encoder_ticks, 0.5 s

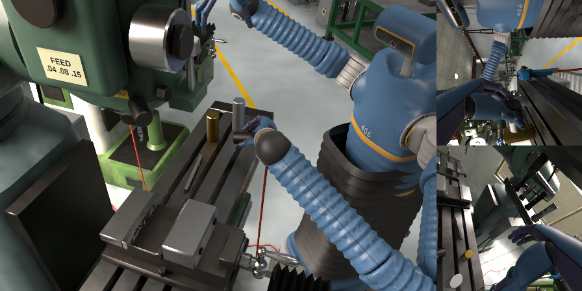R joints 124 30 -63 95 -96 113 -118, 626 -93 359, 0 0 -100, 100 0 0, 116, tips 15 -27 139, 23 111 142, 6 111 142, -11 111 137. L joints 87 52 -61 116 136 -58 -94, 608 65 69, 37 -67 -65, 76 62 -20, 37, tips 15 -21 146, 23 -74 142, 5 -72 143, -10 -65 137. Torso joints 276. Camera 907 831 733, -21 -74 -64, -96 27 0
3460,2395,1327,3131,953,3328,702,116,15,-27,139,23,111,142,6,111,142,-11,111,137,3042,2641,1355,3365,3591,1387,973,37,15,-21,146,23,-74,142,5,-72,143,-10,-65,137,276

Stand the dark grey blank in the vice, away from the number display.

3461,2395,1327,3130,953,3329,701,116,15,-27,139,23,111,142,6,111,142,-11,111,137,3089,2652,1329,3321,3625,1444,1176,22,18,-61,140,20,-47,133,5,-52,136,-10,-65,137,275
